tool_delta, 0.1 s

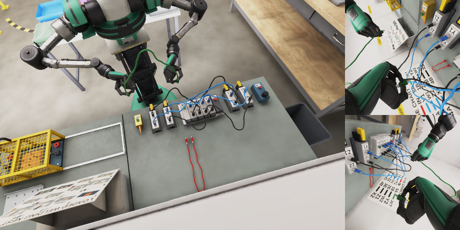R -288 675 469, 27 32 -91, 96 0 29, 3, tips 18 34 107, 18 57 109, 6 46 63, -10 43 56, -22 42 51. L -34 692 549, 56 30 -77, 81 0 59, 2, tips 18 -34 106, 18 -58 108, 6 -45 62, -10 -43 56, -22 -42 51. Base. Camera 992, -8 89 45, 100 9 0

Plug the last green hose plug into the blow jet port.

R539494511501505500497t500508495i501493496m500500500r500499501l500500500 L535503510497503499498t499495498i502509494m500500500r500500500l500499499 B500500500
